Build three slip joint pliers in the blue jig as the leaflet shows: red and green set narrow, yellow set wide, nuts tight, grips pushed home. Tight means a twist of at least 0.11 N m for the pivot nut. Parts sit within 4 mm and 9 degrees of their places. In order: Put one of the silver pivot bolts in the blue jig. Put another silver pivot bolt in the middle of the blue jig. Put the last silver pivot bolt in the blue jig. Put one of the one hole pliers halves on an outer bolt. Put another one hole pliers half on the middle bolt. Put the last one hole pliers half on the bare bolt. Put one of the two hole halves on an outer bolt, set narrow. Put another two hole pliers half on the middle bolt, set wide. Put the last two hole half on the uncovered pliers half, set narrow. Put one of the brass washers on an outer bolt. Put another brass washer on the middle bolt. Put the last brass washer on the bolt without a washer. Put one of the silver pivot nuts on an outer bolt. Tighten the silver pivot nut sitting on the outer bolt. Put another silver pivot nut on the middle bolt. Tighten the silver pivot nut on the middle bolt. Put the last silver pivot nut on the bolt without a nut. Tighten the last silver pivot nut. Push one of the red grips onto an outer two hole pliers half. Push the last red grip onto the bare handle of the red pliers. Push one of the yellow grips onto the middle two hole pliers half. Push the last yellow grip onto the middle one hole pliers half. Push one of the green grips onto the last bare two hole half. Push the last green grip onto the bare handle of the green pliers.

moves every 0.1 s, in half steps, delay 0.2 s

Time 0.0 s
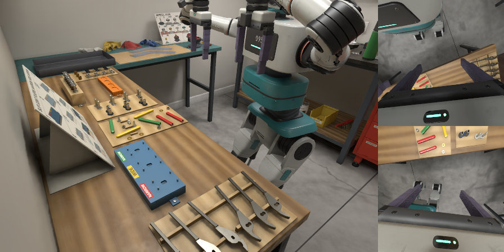C532 R512571511500600500466500594128e500537577 L552564444500600500534500406128e576522378

hold
B500500504
B500500513
B500500525
B500500537
R500500497 L501500499 B500500548
B500500558
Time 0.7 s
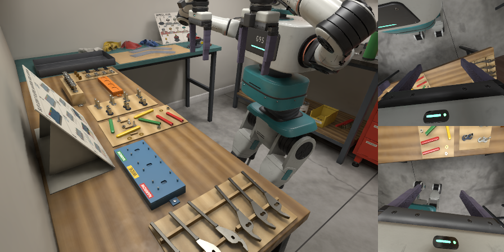C532 R511571504500600500459500591128e495537569 L556564441500600500541500409128e585522376

L502500499 B500500565
B500500570
B500500573
B500500574
B500500572
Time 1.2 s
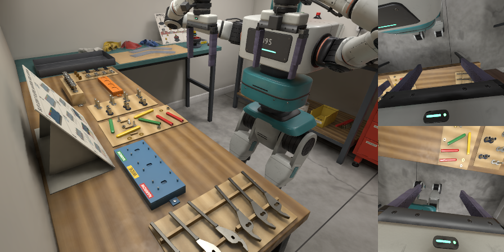C532 R513571480500600500437500578128e481537539 L573564430500600500562500422128e617522375

B500500569
B500500563
B500500556
B500500546
B500500536
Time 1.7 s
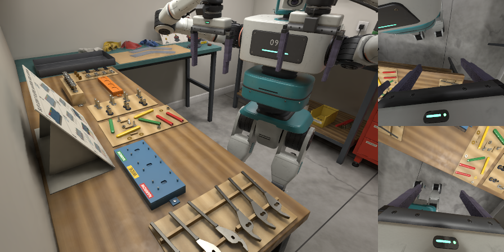C532 R521571457500600500420500560128e475537506 L591564424500600500580500440128e648522382

B500500524
L498500500 B500500511
R498500502 B505500502
B517500499
B533500500
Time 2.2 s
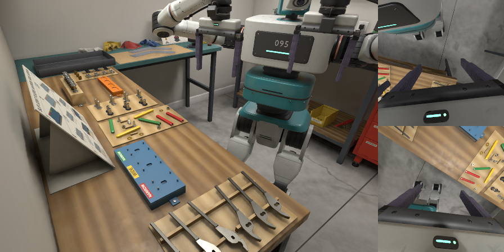C532 R525571451500600500415500553128e475537495 L597564423500600500585500447128e657522385

B546500500
B553500500
B556500501
B554500501
B547500500
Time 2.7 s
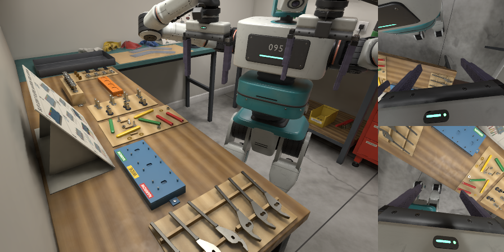C532 R510571427500600500415500553128e461537474 L582564399500600500585500447128e643522364

B537500500
B523500500
B508500499
B499500490
B498500475
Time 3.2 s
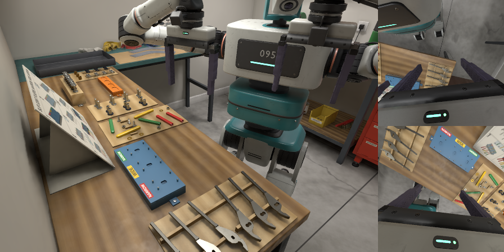C532 R502571414500600501415500553128e452537459 L574564386500600500585500447128e634522349

L498500500 B499500459
R496502499 B500500447
R498500502 L498500500 B501500438
B501500434
B501500435
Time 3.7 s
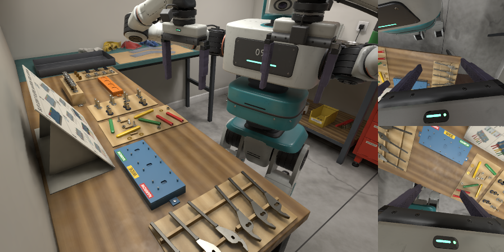C532 R495571429500600500425500566128e454537482 L562564390500600500575500433128e615522343

B500500441
L500500500 B500500450
B500500463
B500500478
R501500497 L502500499
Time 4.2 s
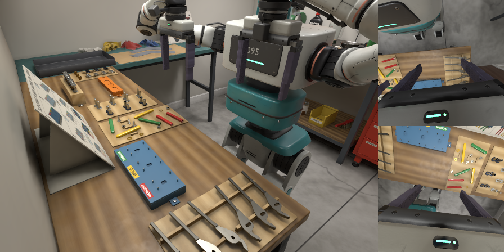C532 R490571448500600500441500581128e460537508 L547564396500600500559500419128e588522339

R501500497
L502500499
hold
hold
E494502
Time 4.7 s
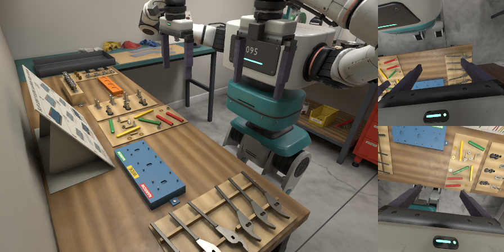C532 R490571449500600500442500581128e461537509 L546564396500600500558500419128e587522339

E474508
E444516
E419523
E411525
E425522
E454513
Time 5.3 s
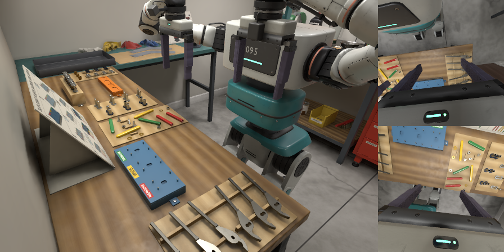C532 R490571449500600500442500581128e461537510 L546564396500600500558500419128e587522339

hold
hold
hold
hold
hold
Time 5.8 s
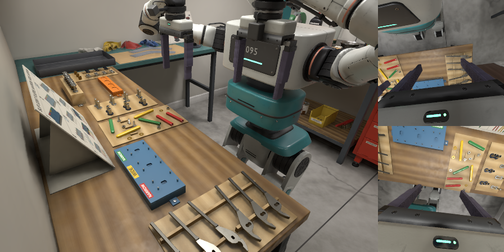C532 R490571449500600500442500581128e461537510 L546564396500600500558500419128e587522339

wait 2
R503500499
R507502497499502497500
R512504496497504493500
R518506495497508491500e501500510
R524506492496510488500e501496513
R531506489495512485500e501500510
R536508488496514481500e500504512
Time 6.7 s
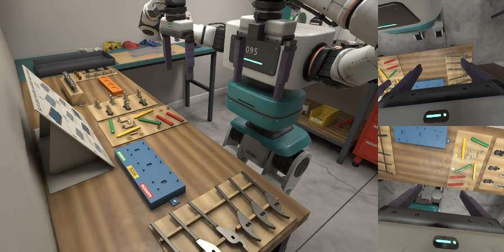C532 R493572448505600498446504584128e461537511 L546564396500600500558500419128e587522339

R540508486495518475500e502502516
R546504484494522472500e501504520
R552500482495524471500e501502520
R556496479496526466500e503500521
R559490476498530463500e503500521
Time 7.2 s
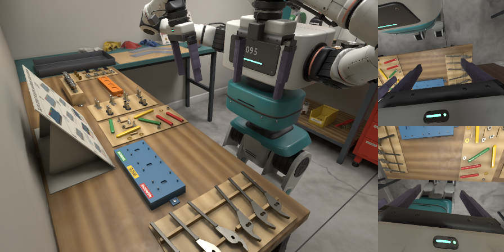C532 R505574444526596491464518591128e461538515 L546564396500600500558500419128e587522339

R559484472498536458500e504504524
R558476469501538455500e503508525
R556468465501542451500e505506529
R552460460504546446500e505506532
R543452456508548441500e506506530
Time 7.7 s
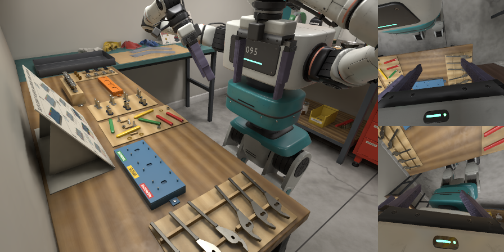C532 R521569436555580476504525597128e462538521 L546564396500600500558500419128e587522339

R528444449510552437500e508506532
R514438445512554434500e509508534
R496434440515556429500e509510534
R474432438517560425500e510510535
R453436436520560422500e510510535
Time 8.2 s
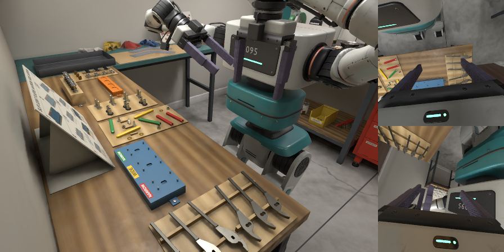C532 R529554423574544449558496581128e464540530 L546564396500600500558500419128e587522339

R430442438519560419500e510512535
R409452441519562415500e511516531
R392464449519562412500e511514526
R379478459517560411500
R372494469516558413500
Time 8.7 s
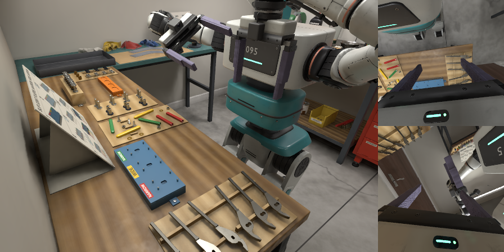C532 R511539405552506415564431534128e467543538 L546564396500600500558500419128e587522339

R370508480513556413500
R373518489509556413500e502516508
R380528501504556412500e499518502
R389536514501554415500e498518499
R398544525496552419500e497518493
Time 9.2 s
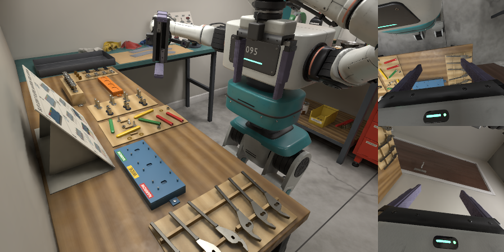C532 R476540399498496400495400504128e468547541 L546564396500600500558500419128e587522339

R407550533494552422500e495520490
R418554542490554424500
R426560552487556427500
R435564563486556434500
R446568572485558438500
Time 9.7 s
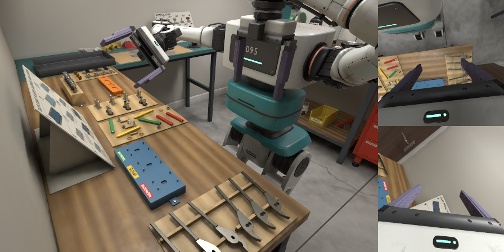C532 R448556410447514416430438534128e467552540 L546564396500600500558500419128e587522339

R455572580486558441500e496522488
R462576588487560446500e496524488
R471584596492562450500e496518488
R481592607502564449500
R493598610515558450500
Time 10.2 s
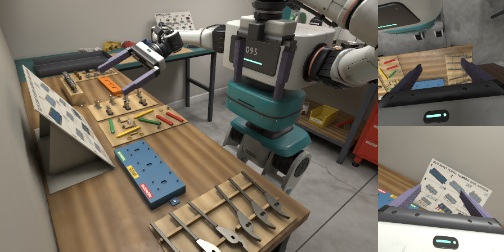C532 R437575431425539447437480575128e467558538 L546564396500600500558500419128e587522339

R503590595528542454500
R511574574534524458500e494486491
R517556554532510461500e494476494
R520542542528502461500e497476498
R523532531522496462500e498478499
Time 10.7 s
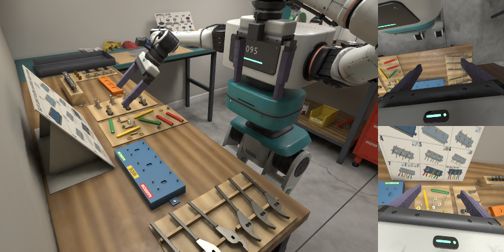C532 R437598456436576489464483592128e466556537 L546564396500600500558500419128e587522339

R522524524518494464500e500478500 Le500498500
R524518518515492467500e500482500
R526510512509492468500e502482501
R525506509505494470500e502480501
R523502508503494473500e502486504
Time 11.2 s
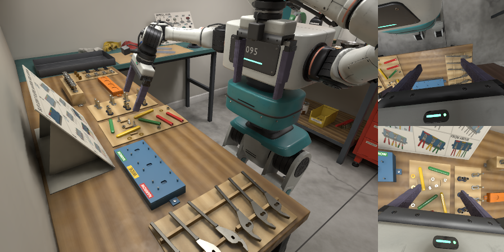C532 R443605464466594503453481586128e466550537 L546564396500600500558500419128e587522339

R521496504501494477500e502486504
R519496500500494478500e502486501
R516494498498496482500e502490501
R514492500498496484500e502490501
R513492499497496486500e502490501
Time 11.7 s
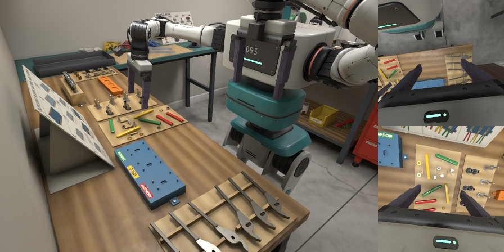C532 R449605465489599503445492583128e466547537 L546564396500600500558500419128e587522339

R510494499498498489500
R507496500498498492500
R504496498
R503498499499500497500
hold
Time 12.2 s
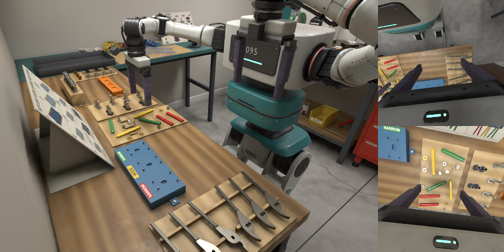C532 R452604465499600500442500581128e467545538 L546564396500600500558500419128e587522339

hold
hold
hold
L499502504503498499500
L500504512507498500500
L498508518513496499500e508504495
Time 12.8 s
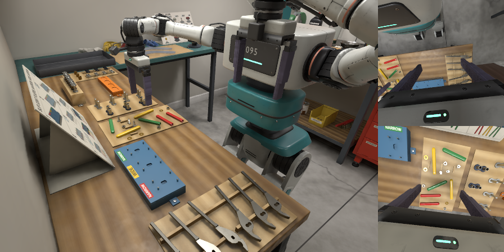C532 R452603464500600500442500581128e467545538 L546564396500600501559500419128e587522339

L499508523516494498500e510504495
L498508529520492499500e510508495
L495510537523490498500e510512492
L494508542528488497500e512512493
L493506548533484497500e518514490
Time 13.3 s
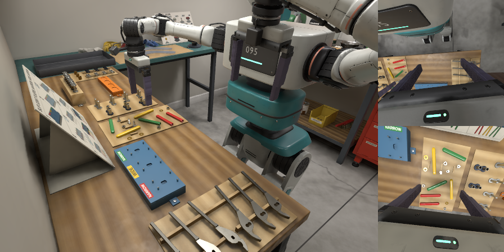C532 R452603464500600500442500581128e467545538 L545566404501599517564512424128e589524337

L488502552535482497500e521514490
L484496554539480495500e521518490
L480488554544476495500e524522489
L472480554547472494500e528522487
L466474549549468494500e528522490
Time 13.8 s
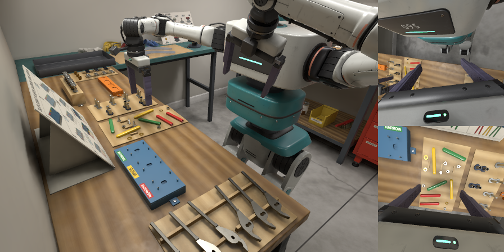C532 R452603465500600500442500581128e467545538 L541566418499586550577533445128e595529334

L456468543550462492500e534524488
L446460532553458492500e534524491
L436454518556456491500e537526491
L425450499557450489500e536528492
L414452478556446487500e538526493
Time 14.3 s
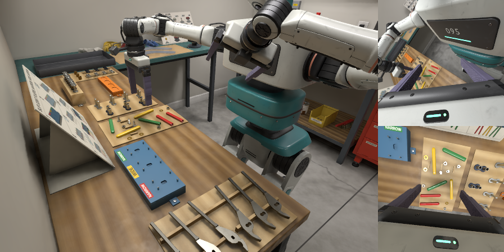C532 R452603465500600500442500581128e467545538 L528556429479553582591541497128e603535332

L409458453558442485500e541526496
L405466426558438485500e545528496
L405480400558434485500e543526499
L410498375557430482500
L422520349555426478500
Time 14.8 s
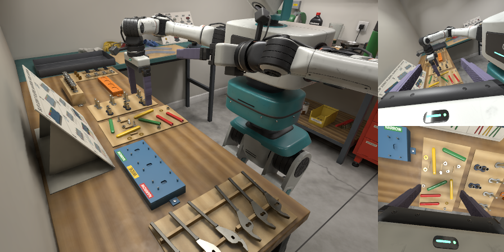C532 R452603464500600500442500581128e467545538 L503546413436514576577511563128e614542331

L439544329553424477500
L461554343558430473500
L479540410578450465500
L487526475594468461500e492496497
L487540472590464461500
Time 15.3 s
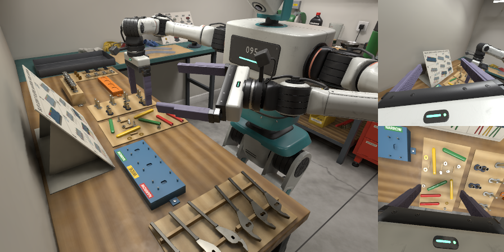C532 R452603464500600500442500581128e467545538 L488556375404506528521448583128e624547331

L491570425566450461500
L505592396543442459500
L524606397533442457500e492504497
L544616410529444455500e489510498
L565618425527446451500e491506496
